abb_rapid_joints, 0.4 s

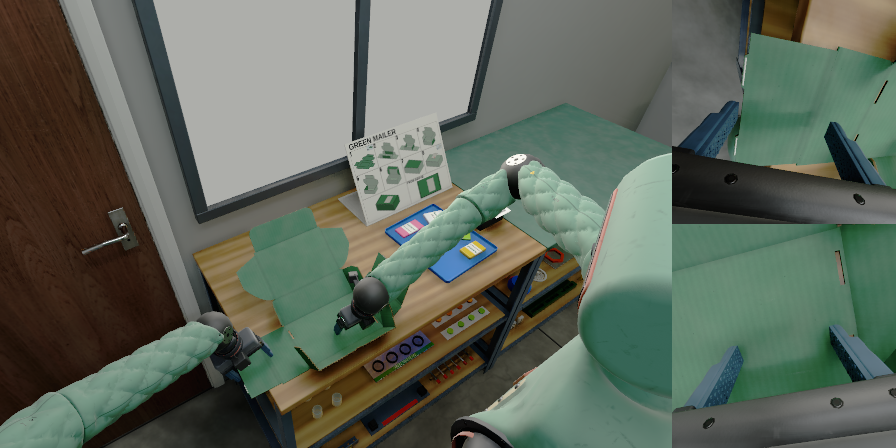R joints 78 34 -111 121 45 -75 100, 619 -44 17, 35 -1 -94, -3 -100 0, 90. L joints 90 56 -121 113 90 -46 51, 653 247 24, -1 -32 -95, -3 -95 32, 90. Torso joints 761. Base. Camera 50 389 1022, 62 -41 -66, -56 -83 0
T_ROB_R: MoveAbsJ [78.3,34.0,-111.0,121.1,44.9,-74.8,100.3], vmax, fine, tool0;
T_ROB_R: g_MoveTo 90.2;
T_ROB_L: MoveAbsJ [89.8,55.9,-120.8,112.9,89.7,-46.1,50.7], vmax, fine, tool0;
T_ROB_L: g_MoveTo 90.0;
Set_torso [761.3];
Set_base [0.0,0.0,0.0];

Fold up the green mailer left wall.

T_ROB_R: MoveAbsJ [78.0,34.1,-111.0,120.9,44.9,-74.4,100.3], vmax, fine, tool0;
T_ROB_R: g_MoveTo 90.1;
T_ROB_L: MoveAbsJ [88.9,56.3,-119.4,113.1,91.7,-44.6,49.0], vmax, fine, tool0;
Set_base [0.0,0.1,0.0];
